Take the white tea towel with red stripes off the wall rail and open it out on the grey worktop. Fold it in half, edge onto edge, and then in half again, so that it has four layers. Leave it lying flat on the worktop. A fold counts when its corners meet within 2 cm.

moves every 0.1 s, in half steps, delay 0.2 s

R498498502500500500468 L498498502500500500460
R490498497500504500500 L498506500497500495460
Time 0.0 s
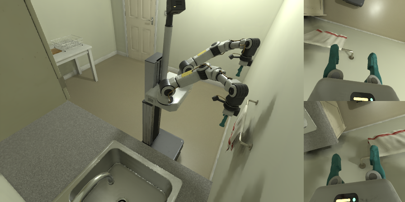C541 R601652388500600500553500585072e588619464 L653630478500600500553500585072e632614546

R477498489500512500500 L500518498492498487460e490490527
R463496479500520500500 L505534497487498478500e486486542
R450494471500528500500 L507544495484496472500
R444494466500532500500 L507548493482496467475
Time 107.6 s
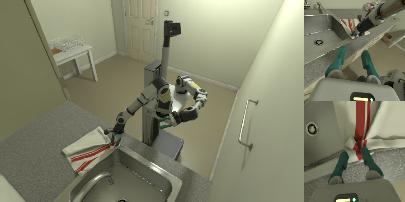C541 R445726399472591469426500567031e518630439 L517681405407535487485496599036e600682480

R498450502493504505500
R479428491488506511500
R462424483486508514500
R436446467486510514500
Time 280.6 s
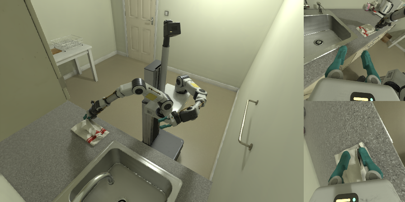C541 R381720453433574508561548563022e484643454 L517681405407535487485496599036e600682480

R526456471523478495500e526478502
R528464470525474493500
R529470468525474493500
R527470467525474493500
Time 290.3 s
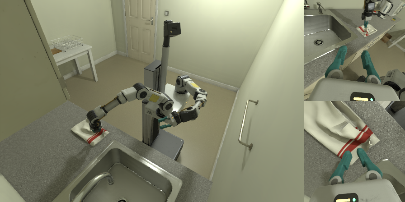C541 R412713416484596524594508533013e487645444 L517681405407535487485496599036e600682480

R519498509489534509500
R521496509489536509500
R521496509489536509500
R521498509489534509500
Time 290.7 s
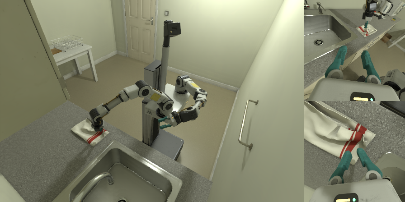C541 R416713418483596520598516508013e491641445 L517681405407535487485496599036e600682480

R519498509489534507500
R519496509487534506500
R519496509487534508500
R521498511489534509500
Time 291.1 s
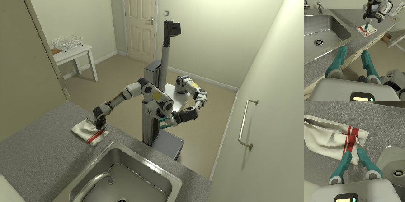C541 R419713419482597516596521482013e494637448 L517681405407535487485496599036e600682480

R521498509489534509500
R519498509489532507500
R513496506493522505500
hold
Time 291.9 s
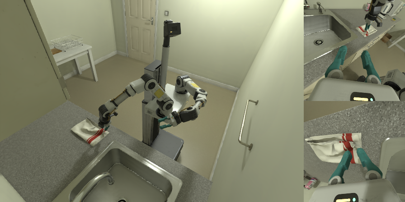C541 R424713421479597513585525454013e499633451 L517681405407535487485496599036e600682480

R489542507500500500500
R487540506
R491534507
R493526505
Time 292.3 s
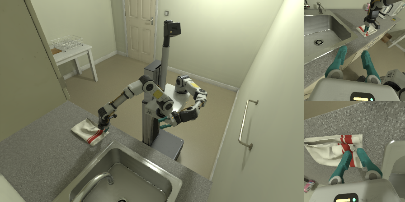C541 R421720421479597513586524455025e495636449 L517681405407535487485496599036e600682480

R497514504
hold
hold
hold
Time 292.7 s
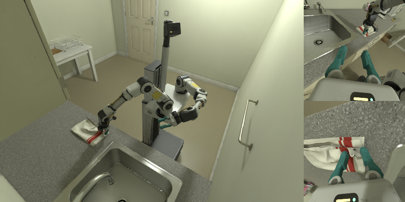C541 R420724422479597513586524455028e493638448 L517681405407535487485496599036e600682480

hold
R500500502500500500472
R497502504
R497500504
hold
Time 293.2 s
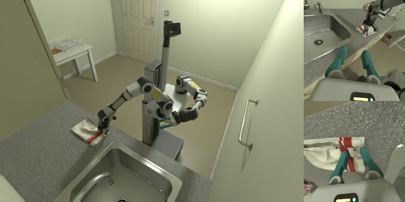C541 R420724422479597513586524455028e493638448 L517681405407535487485496599036e600682480

hold
hold
hold
hold
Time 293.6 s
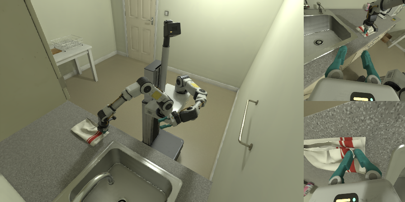C541 R420725422479597513586524455002e493638448 L517681405407535487485496599036e600682480

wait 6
R496480497
R491462491
R483452479
R476454470
R467462463
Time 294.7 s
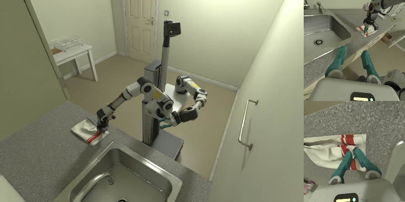C541 R418720421479597513586524455002e493638448 L517681405407535487485496599036e600682480

R465472461
R475486474
R491494491
hold
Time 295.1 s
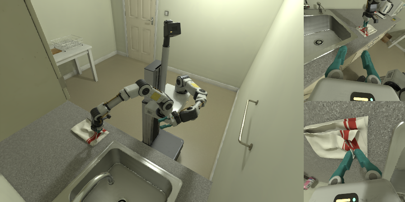C541 R412713413480597513586524455002e488643445 L517681405407535487485496599036e600682480

hold
hold
hold
hold
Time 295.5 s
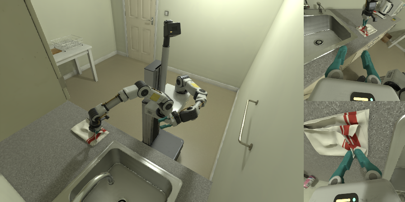C541 R411713413479597513586524455002e488643445 L517681405407535487485496599036e600682480

hold
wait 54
R489500494501494504500
R474500486503488506500
R459502478507482509500
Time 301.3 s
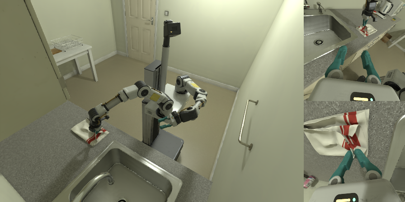C541 R411713413479597513586524455002e488643445 L517681405407535487485496599036e600682480

R453506473506480513500
R451514473508478515500
R453522477508476515500
R456530480508476513500
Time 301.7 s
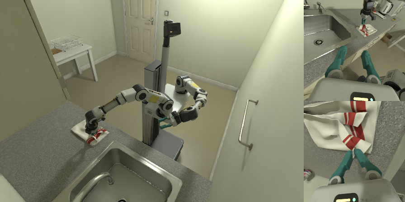C541 R402714408471595514589532467002e483651441 L517681405407535487485496599036e600682480

R460534482506478513500
R468530485505482511500
R477520491503488508500
R491510495501492506500
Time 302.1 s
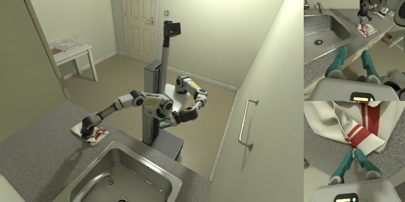C541 R393721404462591514590540483002e479659438 L517681405407535487485496599036e600682480

hold
hold
hold
R502498502
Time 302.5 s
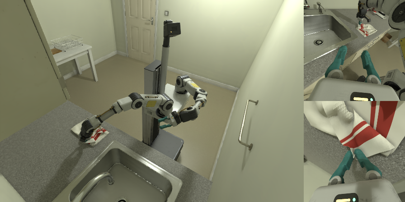C541 R391723403458590513589544488002e479660437 L517681405407535487485496599036e600682480

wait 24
R502498502500500500532
hold
hold
hold
hold
hold
hold
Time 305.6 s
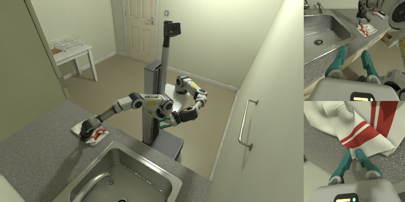C541 R391723403458590513589543488026e479660437 L517681405407535487485496599036e600682480

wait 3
R504484499
R505456495
R510442497502494498500
R515450506507482493500
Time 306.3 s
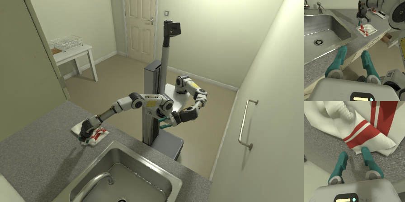C541 R391721402458590513589544488034e479660437 L517681405407535487485496599036e600682480

R520466515512472489500
R522474517514466490500
R522476519514466490500
R524474519512466489500
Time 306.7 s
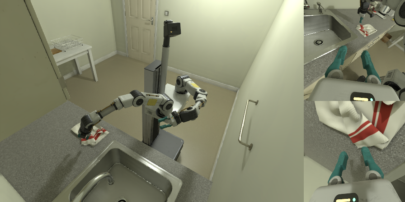C541 R394712403461591512592539502034e481654440 L517681405407535487485496599036e600682480

R526480520512468489500
R528490520512468489500
R529500522514466488500
R531502522514466488500
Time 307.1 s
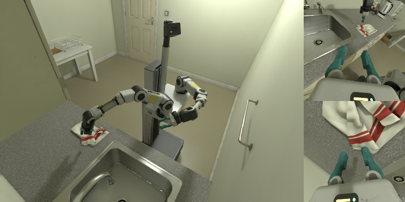C541 R399708407464593511591532528034e484648444 L517681405407535487485496599036e600682480

R531502522512466489500
R531502521512468489500
R531502522512468488500
R531502522514466488500
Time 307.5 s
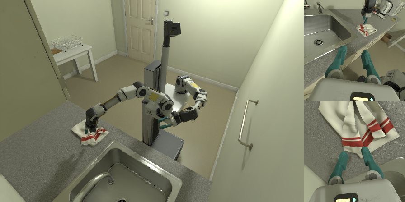C541 R404709411468594511583522551034e486643448 L517681405407535487485496599036e600682480

R531502522512466489500
R531502522512468489500
R531502522512468488500
R531502522514466488500
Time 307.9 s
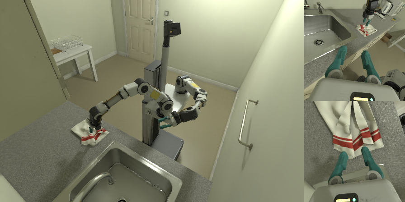C541 R411710415473595512569511571034e489640452 L517681405407535487485496599036e600682480

R526500518511472491500
R515500510
hold
R502498502500500498500
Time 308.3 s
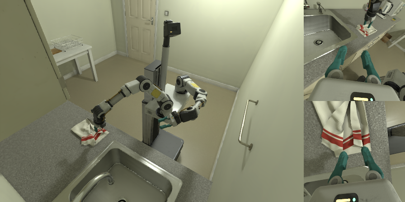C541 R416711419476596515553500585034e491637454 L517681405407535487485496599036e600682480

hold
hold
R500522512500500502520
R499546520
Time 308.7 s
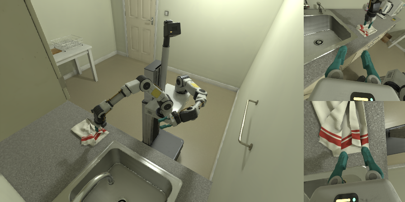C541 R416711419477596515553499585034e491638454 L517681405407535487485496599036e600682480

R497556524500500500500
R494552517
R494546513
R497538508
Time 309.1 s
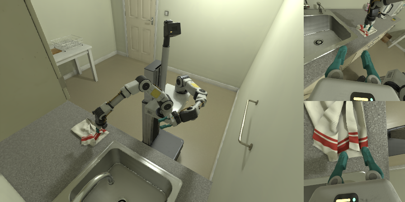C541 R415720423477596515553499585037e489639453 L517681405407535487485496599036e600682480

R501520504
R502506502
R502498502
hold
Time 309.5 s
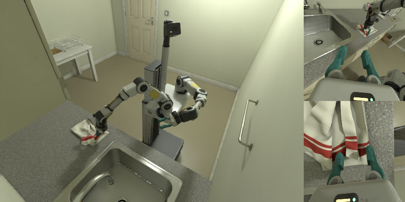C541 R414726424477596515553499585054e487641453 L517681405407535487485496599036e600682480

hold
R499498506500500500460
R499500508500500500460
R501500508500500500460
hold
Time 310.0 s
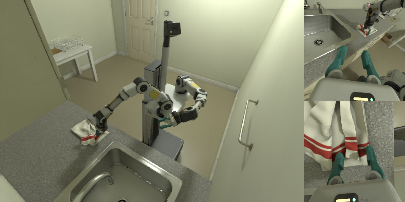C541 R414727424477596515553499585054e487641453 L517681405407535487485496599036e600682480

R502496502500500500460
R502496500500500500490
R502498500500500500493
R502498500500500500493
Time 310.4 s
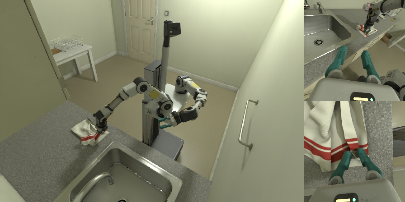C541 R414726425477596515553499585014e487641453 L517681405407535487485496599036e600682480

hold
R502498502500500500495
hold
hold
hold
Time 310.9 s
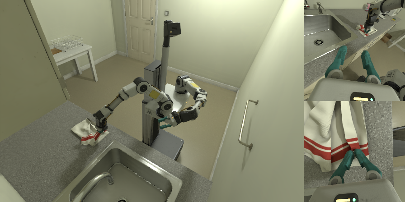C541 R414727425477596515553499585002e487641453 L517681405407535487485496599036e600682480

hold
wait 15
R506490499499504506500
R510482497503508510500
R517474496504510517500
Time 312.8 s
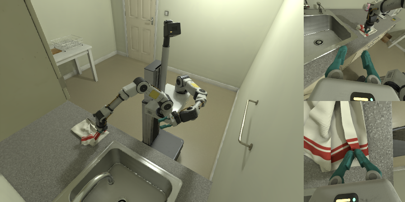C541 R414727425477596516553499585001e488641453 L517681405407535487485496599036e600682480

R521472497505512519500
R527474498505518521500
R528480500503522521500
R528486500501522522500
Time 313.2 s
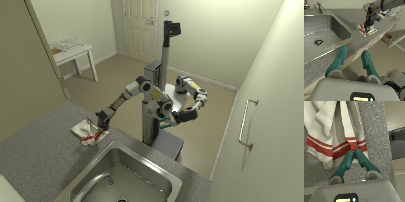C541 R417722424467592520559504580001e494636451 L517681405407535487485496599036e600682480

R528488502499522520500
R524492501500518516500
R518494502500514512500
R510496501501508508500
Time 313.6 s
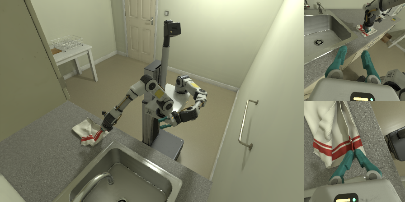C541 R423719424458587526570513570001e501633449 L517681405407535487485496599036e600682480

hold
hold
hold
hold
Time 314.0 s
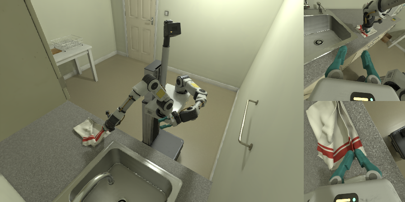C541 R425719424455584529573516567001e502632448 L517681405407535487485496599036e600682480

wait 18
R509514507496504499500
R514528514494506499500
R516534516492508497500
R512530516494508497500
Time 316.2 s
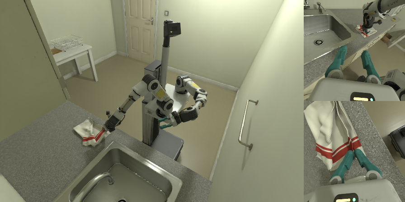C541 R426722425456585528574517565001e502632448 L517681405407535487485496599036e600682480

R507520511496506499500
hold
hold
hold
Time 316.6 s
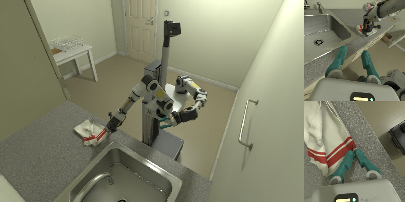C541 R427727427458586527577518561001e501633448 L517681405407535487485496599036e600682480

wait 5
R502498502500500500523
hold
hold
hold
hold
